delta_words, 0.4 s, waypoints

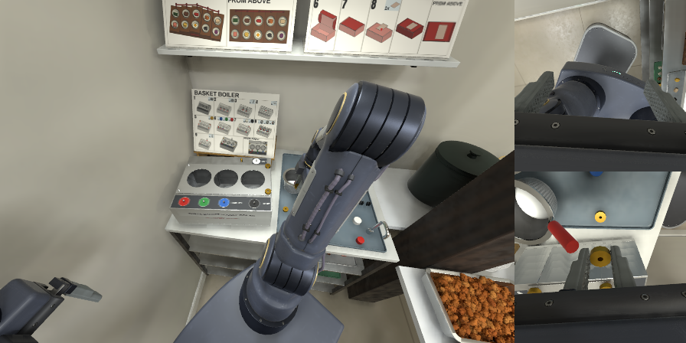R 162 570 438, -20 98 1, -3 0 -100, 24. L -312 384 -3, 0 100 0, 40 0 92, 110. Base. Head -47 48. Camera 766, 0 74 67, 100 0 0

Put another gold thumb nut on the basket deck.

R left 137 up 19 away 47 ccw 16 close 24 L away 1 tipaway 0 B500500500
